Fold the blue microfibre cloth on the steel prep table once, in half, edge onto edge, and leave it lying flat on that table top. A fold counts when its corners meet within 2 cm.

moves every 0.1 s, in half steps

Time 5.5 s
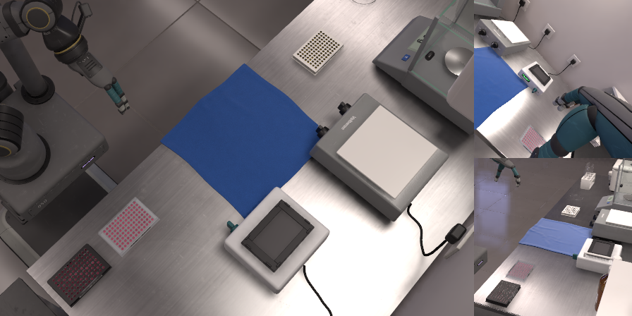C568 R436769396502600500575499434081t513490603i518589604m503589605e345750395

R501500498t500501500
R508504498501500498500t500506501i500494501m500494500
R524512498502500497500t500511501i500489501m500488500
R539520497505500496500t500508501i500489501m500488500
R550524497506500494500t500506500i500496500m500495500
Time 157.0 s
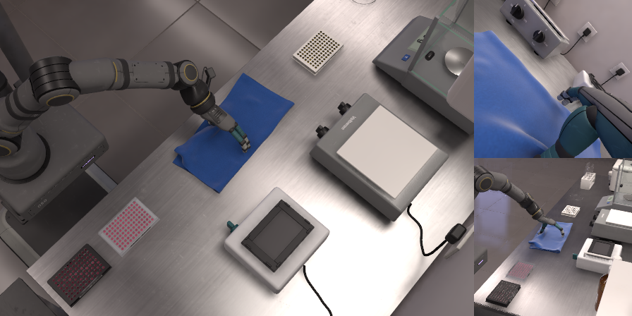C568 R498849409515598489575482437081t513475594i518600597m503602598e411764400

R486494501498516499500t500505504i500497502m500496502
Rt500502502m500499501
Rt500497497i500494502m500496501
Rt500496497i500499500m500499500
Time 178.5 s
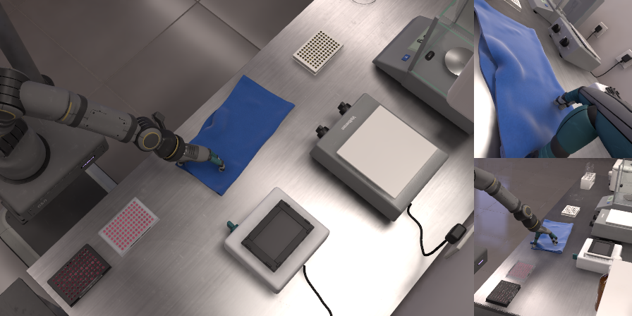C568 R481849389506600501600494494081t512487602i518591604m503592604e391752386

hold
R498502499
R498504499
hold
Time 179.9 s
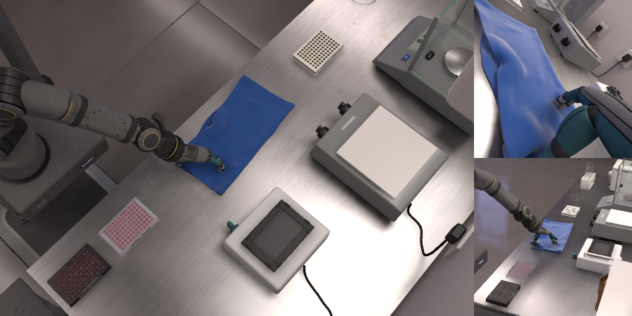C568 R480850389506600501600494494081t512487601i518590604m503592604e392752387

Rt500514503i500489503m500493501
Rt501513503
Rt500508503m500496502
Rt501504502i500497501m500498501
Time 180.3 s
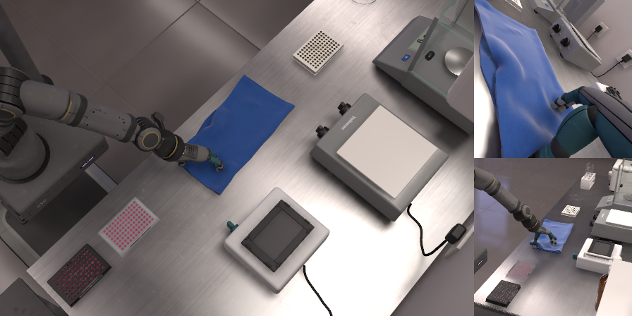C568 R480849389507600500600494494078t512494604i518582606m503586605e392752387

Rt501501502i500499501
Rt501499500i500501500m500500499
R500508496t500502501i500497500m500496500
Ri500497499
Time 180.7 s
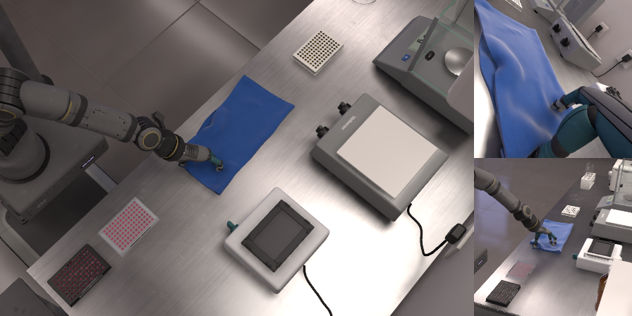C568 R480849389506600500600494494076t512494604i518581607m503585605e392752386

R499508495500500500500t501501500
R499508495i500500499m500498500
Rt501500500
Rt501501501i500499500m500498500
Ri500498500
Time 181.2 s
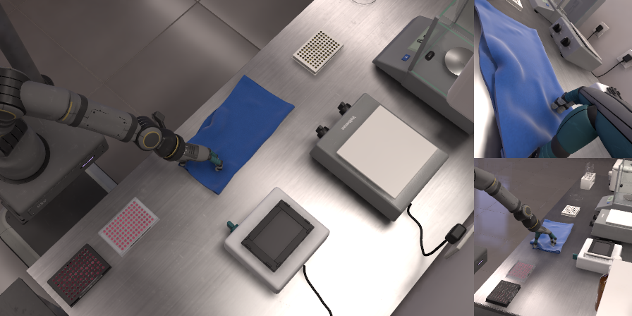C568 R480849389506600500600494494075t512494604i518581606m503583605e392752386

hold
hold
R495510493500500500500t501499500i500502500m500502500
R491512492t499491497i500512496m500511497
R488516493501500503500t500484492i500520491m500519493
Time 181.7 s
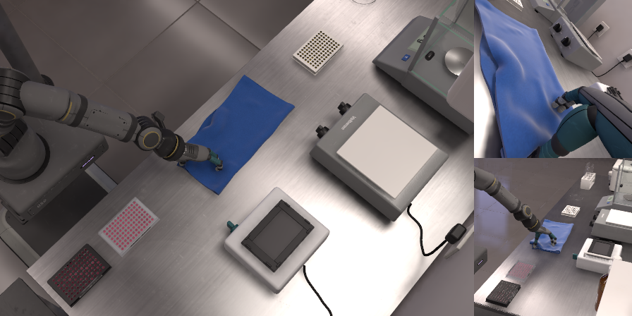C568 R480849389506600500600494494079t511492604i518583605m503585604e392752386

R486522492t502482490i500520490m500518492
R491520492501500503500t501486491i500517491m500516492
Rt501491493i500511493m500511494
R496508495t501494494i500508494m500509495
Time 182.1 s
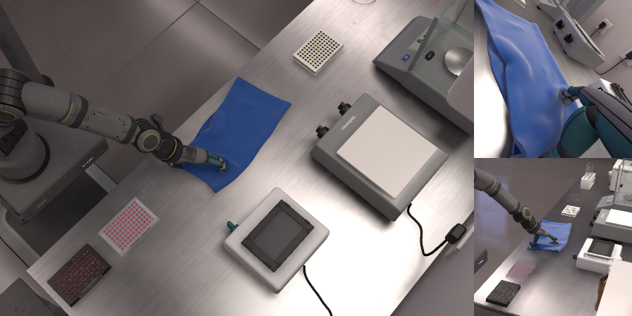C568 R478852389504600500600496494081t512474594i518606593m503604595e392752386

Ri500504497
Rt501503502i500495503m500499501
Rt500509506i500490506m500494503
Rt500513508i500487507m500491504
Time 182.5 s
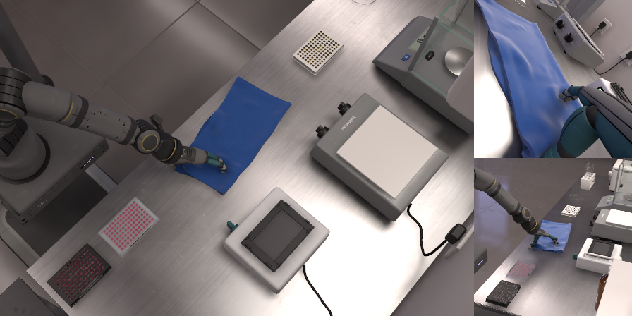C568 R478852388504600501600496494081t513474593i518605593m503607594e392752386

Rt500511506
Ri500492504
Rt500505503
hold
R498502499m500499501
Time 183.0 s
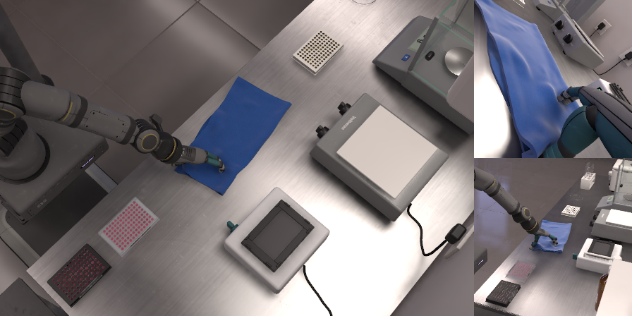C568 R478851388505600500600495494081t512482598i517599597m503601596e392752386

R498498496t501505503i500495503m500498502
R498494496t501503501
R498490496t500501500i500497502
R495486497t500499499m500499501
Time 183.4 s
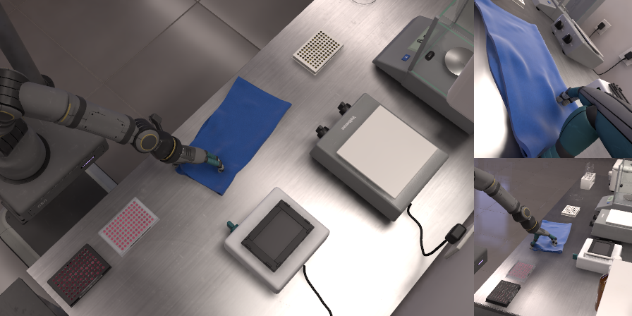C568 R478851388504600500600496494081t513485600i518597599m503600598e391752386

R490480497t500497499i500500501
R487474495m500500501
R486472496t500497499
R486470496t498494497i500505497m500503499
